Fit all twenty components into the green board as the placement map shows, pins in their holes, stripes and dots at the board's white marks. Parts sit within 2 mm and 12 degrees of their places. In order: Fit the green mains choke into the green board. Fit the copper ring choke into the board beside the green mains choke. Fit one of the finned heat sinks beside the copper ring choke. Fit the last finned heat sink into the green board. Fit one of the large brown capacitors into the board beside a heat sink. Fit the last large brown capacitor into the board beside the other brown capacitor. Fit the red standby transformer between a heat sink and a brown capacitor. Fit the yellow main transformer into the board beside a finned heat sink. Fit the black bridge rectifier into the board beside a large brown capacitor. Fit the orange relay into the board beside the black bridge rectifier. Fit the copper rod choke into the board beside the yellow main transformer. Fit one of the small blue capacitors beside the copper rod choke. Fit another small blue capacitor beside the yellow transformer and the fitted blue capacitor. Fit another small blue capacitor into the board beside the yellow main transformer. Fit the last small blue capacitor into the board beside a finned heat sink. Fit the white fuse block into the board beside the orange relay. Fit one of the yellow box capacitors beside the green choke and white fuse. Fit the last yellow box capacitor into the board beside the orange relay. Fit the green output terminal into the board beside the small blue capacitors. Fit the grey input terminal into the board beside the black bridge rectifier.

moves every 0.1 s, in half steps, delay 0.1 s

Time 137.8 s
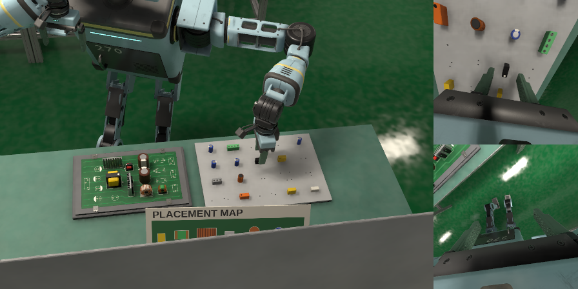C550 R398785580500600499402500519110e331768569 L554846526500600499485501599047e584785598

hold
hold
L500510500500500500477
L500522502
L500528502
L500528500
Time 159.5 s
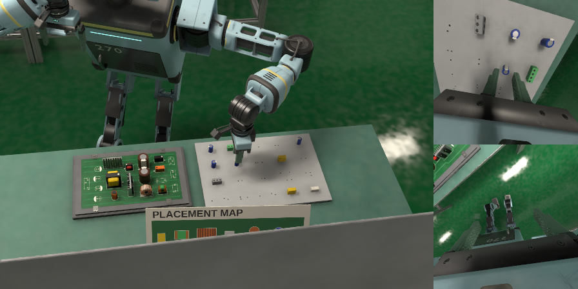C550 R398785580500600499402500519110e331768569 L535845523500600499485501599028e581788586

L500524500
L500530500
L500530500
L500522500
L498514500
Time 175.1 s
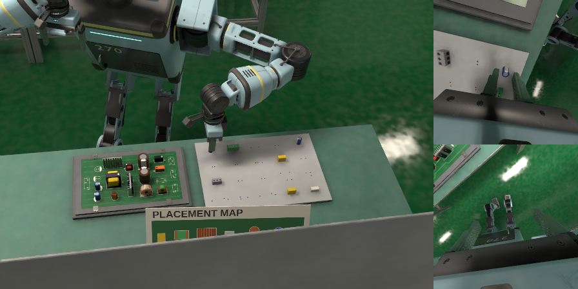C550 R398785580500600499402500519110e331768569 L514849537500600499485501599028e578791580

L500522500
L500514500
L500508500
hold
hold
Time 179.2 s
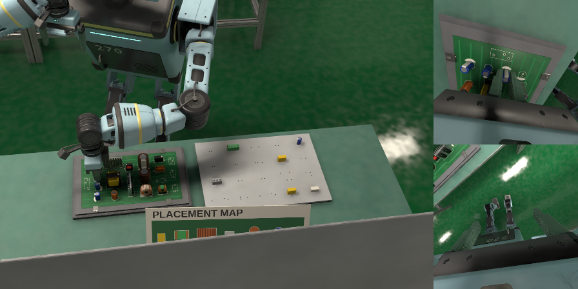C550 R398785580500600499402500519110e331768569 L426849503500600498486502599014e499798529

L500508500
hold
hold
L500504500500500500514
hold
hold
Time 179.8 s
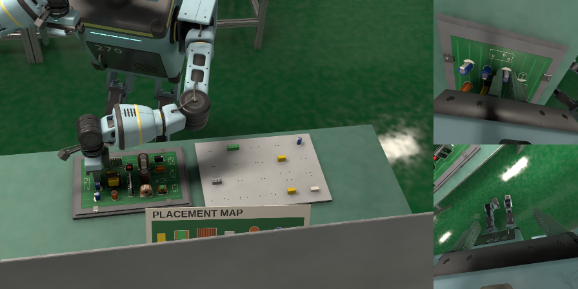C550 R398785580500600499402500519110e331768569 L426850503500600498486502599028e499799529

hold
L500488500
L500470500
L506448502500496500500
L520430505500488500500
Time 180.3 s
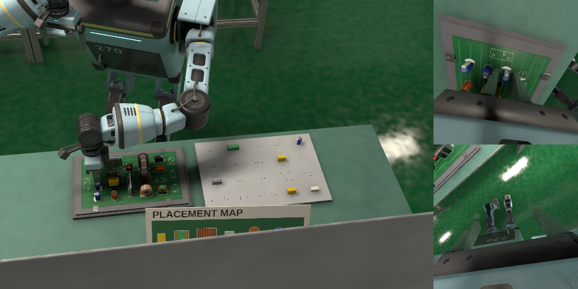C550 R398785580500600499402500519110e331768569 L426846503500600498486502599028e500795529

L547434513500474500500
L578456520500456500500
L602480527500444500500
L617492532500436500500
L623500535502432498500
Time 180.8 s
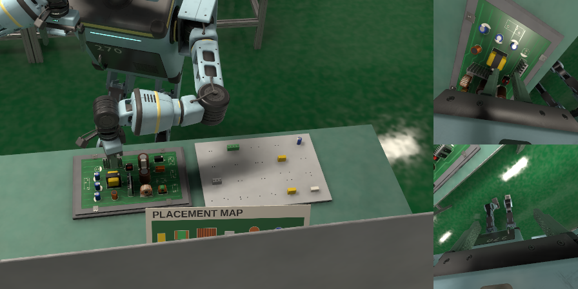C550 R398785580500600499402500519110e331768569 L445834508500600497451503587028e522792531

L627502537502430498500
L627500537502430500500e620496555
L625500535502430500500
L627500535502430498500
L627502537502430498500
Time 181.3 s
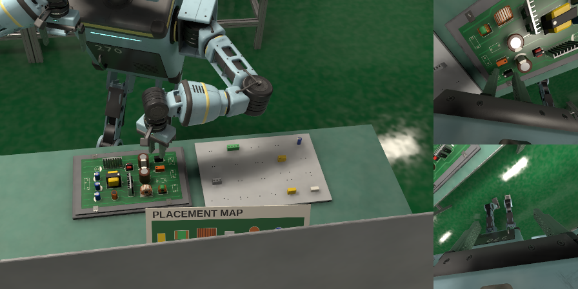C550 R398785580500600499402500519110e331768569 L479834518501600498408502539028e553792547

L627500537500430500500
L627500535500430500500
L625498535502430498500
L625500535502430498500
L627500535500430500500
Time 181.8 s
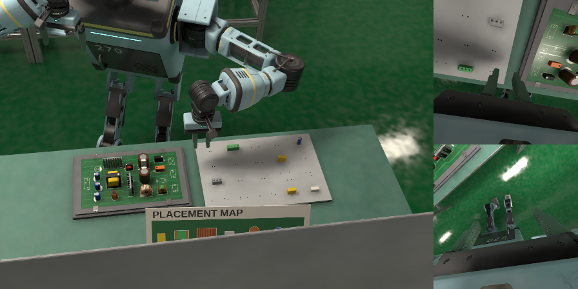C550 R398785580500600499402500519110e331768569 L513834527502600499403501474028e576789576

L627498537500432500500
L625498537500432500500
L625498537500430500500e520482609
L625500535500430500500e511488601
L625500535500432500500e505490592
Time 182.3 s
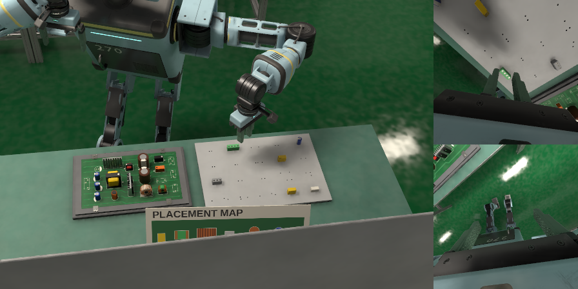C550 R398785580500600499402500519110e331768569 L547834537501600499439500421028e584784607

L627502537500432500500
L625504537500432500500
L617520536502434498500
L602542529500442498500e495496536
L578550520500458500500e497504520
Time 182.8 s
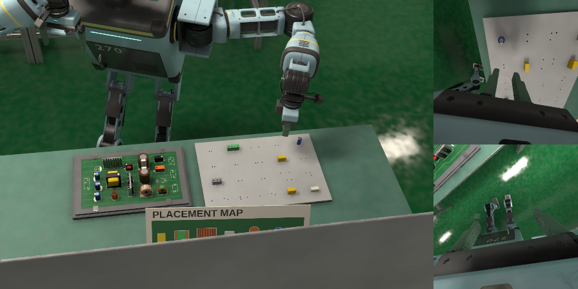C550 R398785580500600499402500519110e331768569 L579837546500600500498500400028e584781624

L547542513500476500500
L523526506500488498500
L506512504
hold
hold
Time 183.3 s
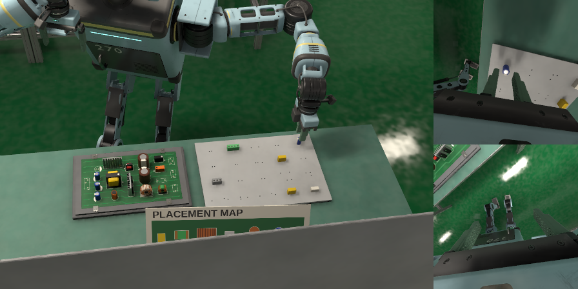C550 R398785580500600499402500519110e331768569 L588845548500600500515500401028e583781625

hold
L500512498
L500524498
L500530500500498500500
L500528500
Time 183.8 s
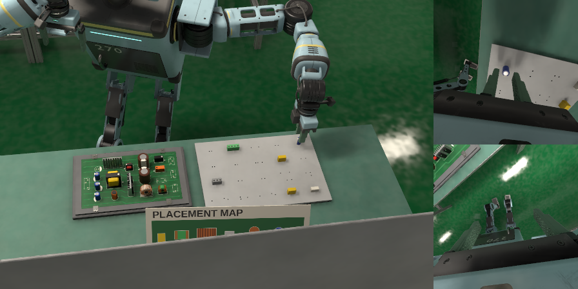C550 R398785580500600499402500519110e331768569 L588849548500600500515500401028e584781625

L500522500
L500514500
L500508500
hold
hold
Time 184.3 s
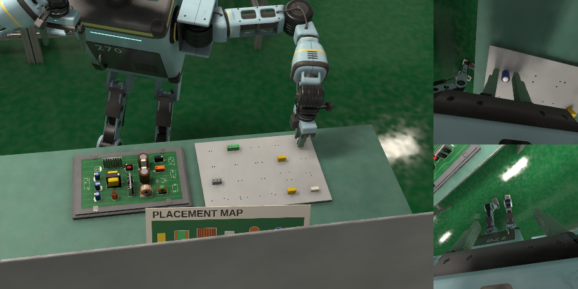C550 R398785580500600499402500519110e331768569 L588853548500600500516500401028e584781624

hold
L500500500500500500472
hold
hold
hold
L500488500
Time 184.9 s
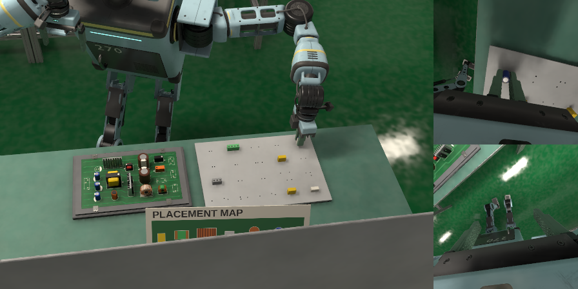C550 R398785580500600499402500519110e331768569 L588853548500600500516500401014e584781624

L498470500e499502508
L486448497500508500500e499502508
L467426492500518500500e500502500
L441422484500532502500
L410436479500548502500
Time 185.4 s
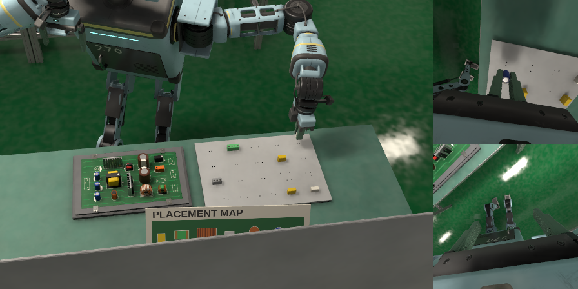C550 R398785580500600499402500519110e331768569 L584840547500600499507499400014e584781625

L388460474500560500500
L378484471502568500500e506510441
L373498469502570502500e505514427
L371502469500570502500e502514422
L374502471500568502500e495514408
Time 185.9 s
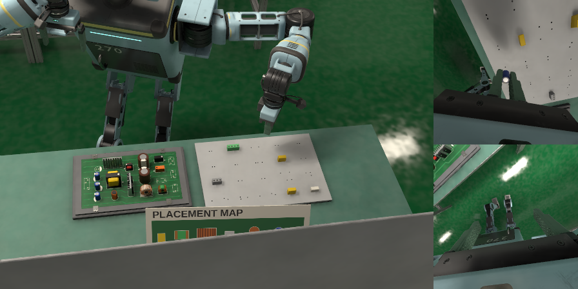C550 R398785580500600499402500519110e331768569 L553832540500600500450500413014e585783609

L372502471500570502500e488516397
L372502471500570502500
L372502471500570502500
L374502471500568500500
L372500471498568500500
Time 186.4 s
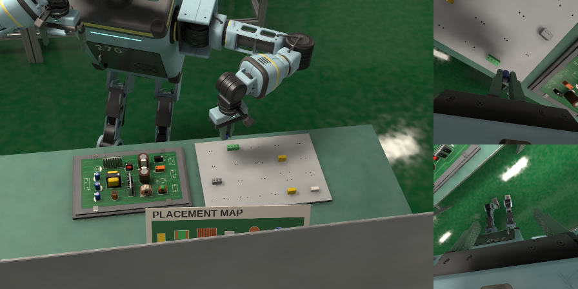C550 R398785580500600499402500519110e331768569 L518833533500600500407500462014e577788577

L374500471498568502500e433512385
L374502471500570502500
L372500473500570500500
L372502473500570500500
L374502471498568502500
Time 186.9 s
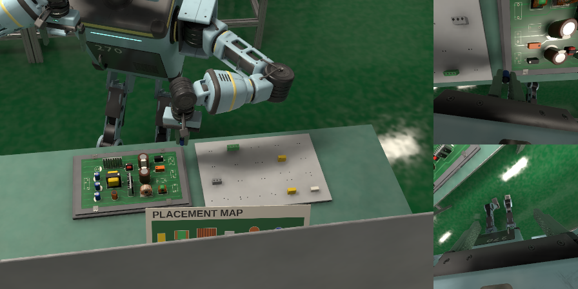C550 R398785580500600499402500519110e331768569 L484833526501600499404501527014e554792547

L374500471498570502500e388500428
L376500473498568502500e383494438
L372500473498570500500
L376502473500568500500
L376500471500568502500
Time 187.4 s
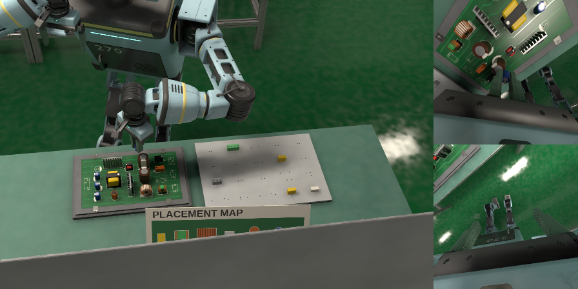C550 R398785580500600499402500519110e331768569 L450833518501600499440502580014e521792531

L388506474498562502500
L408514479498552502500
L439532484498534502500
L467554490498518500500
L488560495498508500500
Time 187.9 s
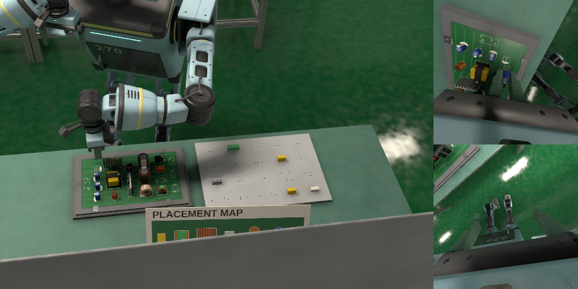C550 R398785580500600499402500519110e331768569 L425838513501600498483502598014e500794528

L500546498
L502528500
L502512500
hold
hold
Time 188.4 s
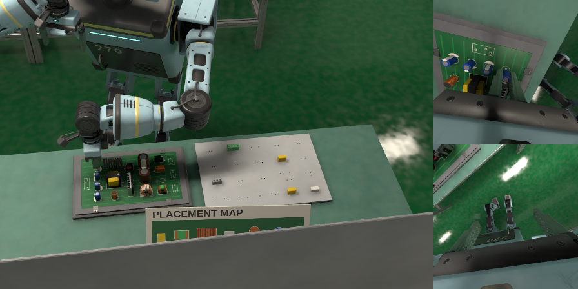C550 R398785580500600499402500519110e331768569 L424846513501600498485502599014e500798529

hold
L500508500
L500514500
L500516500
L500512500500498502500
L500510500
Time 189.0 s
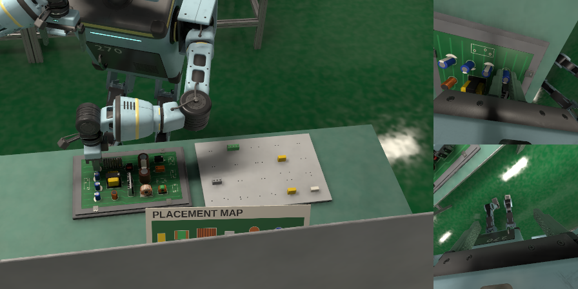C550 R398785580500600499402500519110e331768569 L424849513500600498485502599014e500799529

L500508500
hold
hold
L500502500500500500514
L500502500500500500510
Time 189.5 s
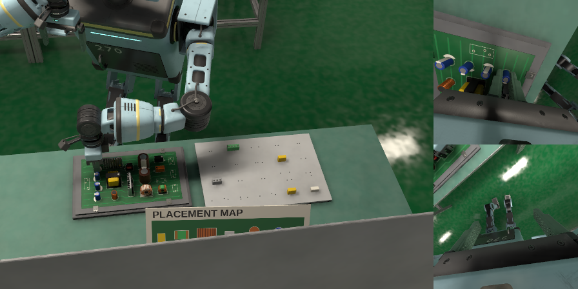C550 R398785580500600499402500519110e331768569 L424850512500600498484502599020e501800529

hold
hold
L500490500
L500474500
L502452500
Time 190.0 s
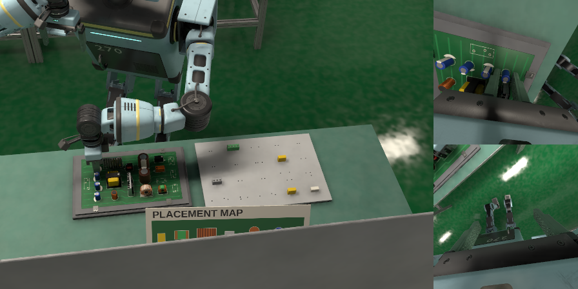C550 R398785580500600499402500519110e331768569 L424848512500600498484502599024e501798529

L506436500
L522442498
L550464496
L580488494
L606496490502502500500
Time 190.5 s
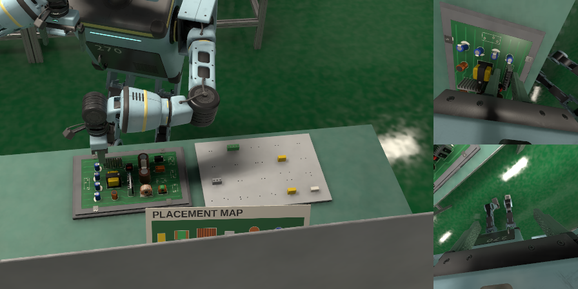C550 R398785580500600499402500519110e331768569 L435836512500600498484502599024e510793529

L622500489
L626500491e615496532
L628500491e613490540
L626498491e604494547
L628500491
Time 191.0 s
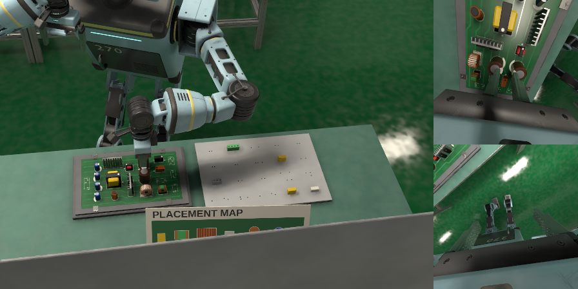C550 R398785580500600499402500519110e331768569 L468836509500600498485502599024e540792538

L628500491
L626500491
L626500491
L628500491
L628500491
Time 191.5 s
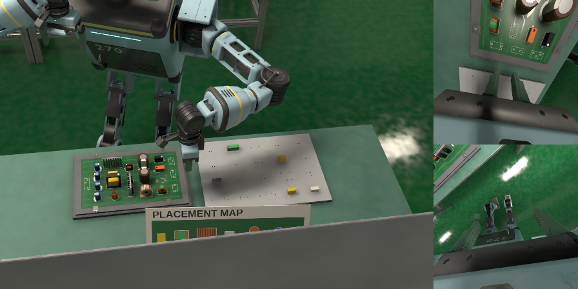C550 R398785580500600499402500519110e331768569 L503836506500600499485501599024e563792555

L626500493
L628500491
L628498491
L626500491
L628500491
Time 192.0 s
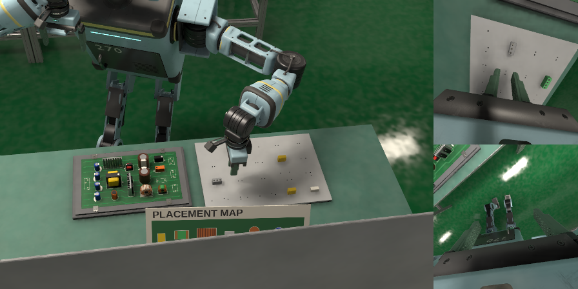C550 R398785580500600499402500519110e331768569 L537836504499600499485500599024e574790572

L626500491
L628500493
L626500493
L628502491
L626506491
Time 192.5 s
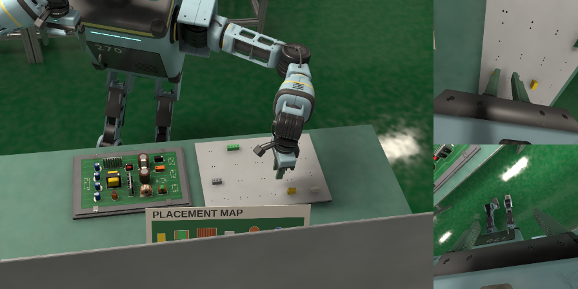C550 R398785580500600499402500519110e331768569 L571836501499600500485500599024e578789578

L618522491e497494492
L604544494e493500482
L576548494498500496500
L544544497
L520526497
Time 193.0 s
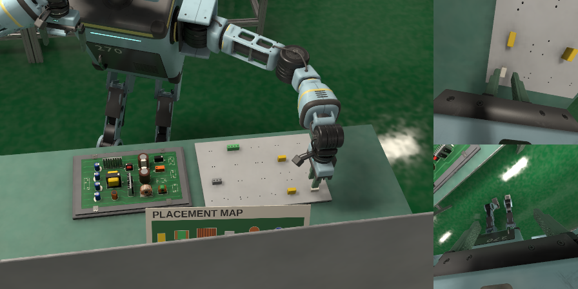C550 R398785580500600499402500519110e331768569 L595846499500600499485501599024e576790575

L506510498
L500502498
hold
hold
L500510500
L500518500
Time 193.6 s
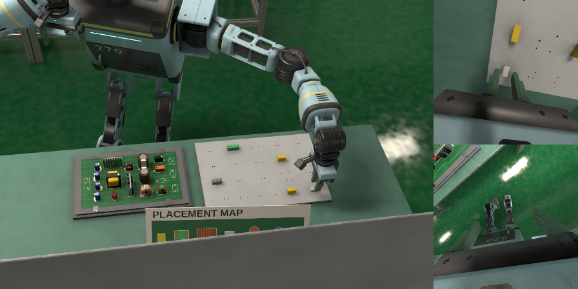C550 R398785580500600499402500519110e331768569 L596848499500600499485501599024e576791574

L500522500
L500522500
L500518500
L500512500
hold
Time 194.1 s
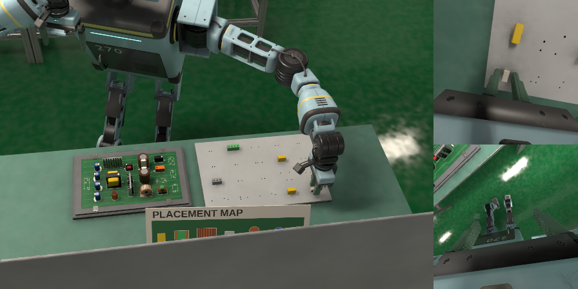C550 R398785580500600499402500519110e331768569 L596853499500600499485501599024e575792574

hold
hold
L500500500500500500476
hold
hold
hold
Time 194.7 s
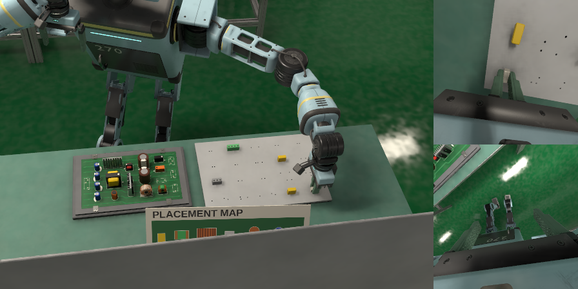C550 R398785580500600499402500519110e331768569 L596853499500600499485501599011e575792574

L500490500
L500472500
L488456501500496500500
L470446502500488500500
L442454502500478500500
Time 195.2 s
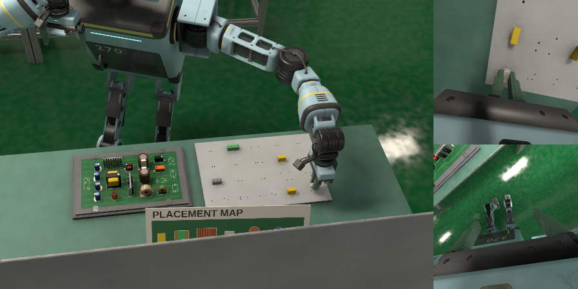C550 R398785580500600499402500519110e331768569 L593845499501600499481501598011e576790575

L412476506502464502500
L390494508500456502500
L378500511500452500500
L374500511500450500500
L370502511500448502500
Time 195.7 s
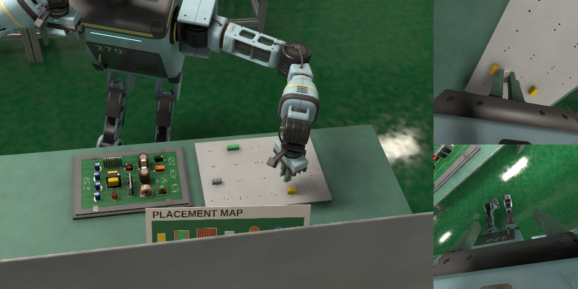C550 R398785580500600499402500519110e331768569 L565841502501600499444502583011e578789579

L370502509500448502500
L370502509502448502500
L372502511502448502500e479500457
L370502511500448502500e475502454
L372500511500448500500e470508450
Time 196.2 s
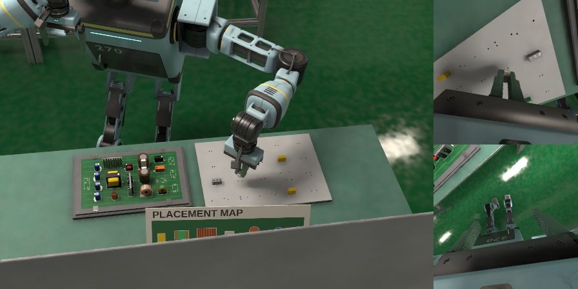C550 R398785580500600499402500519110e331768569 L530841505501600499412501547011e573791570

L372502511500448500500e462512443
L372500509500448502500e453512437
L372500511500448502500e445510434
L381506513500452500500
L396512510500458500500
